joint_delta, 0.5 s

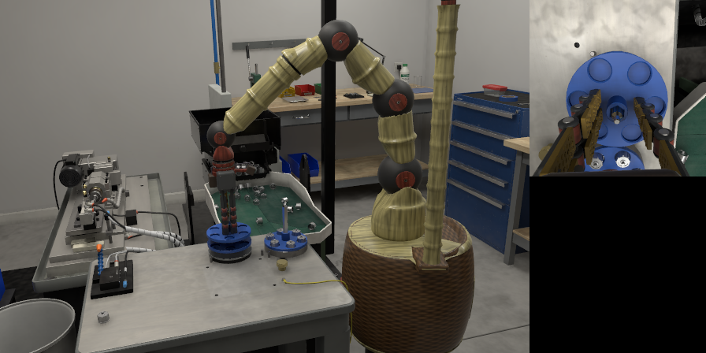R joints -6 7 25 100 0 48 -13, 548 55 100, 0 0 -100, 33 -94 0, 42. Torso joints 158. Base. Camera 275 1406 690, 11 -95 -31, -99 -10 -4

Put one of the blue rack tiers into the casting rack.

R501498501502505497496459 B500500500
